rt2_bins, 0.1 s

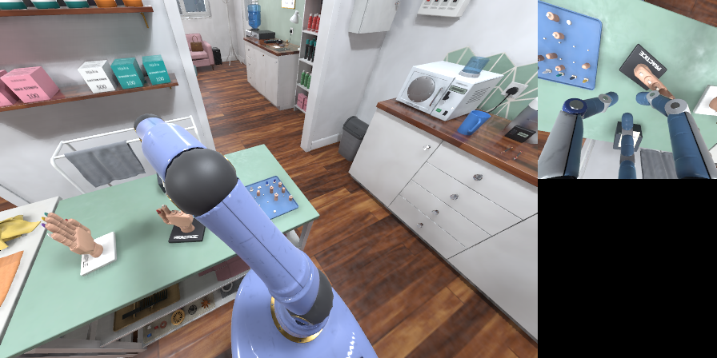R 522 215 233, 1 0 -100, 26 97 1, 31, tips 0 -24 147, 20 11 147, -20 12 147. Base. Camera 12 117 731, 62 -30 -72, -43 -90 0

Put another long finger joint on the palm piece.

0 130 106 123 128 128 132 199 128 128 128 128 128 128 128 128 128 128 128 128
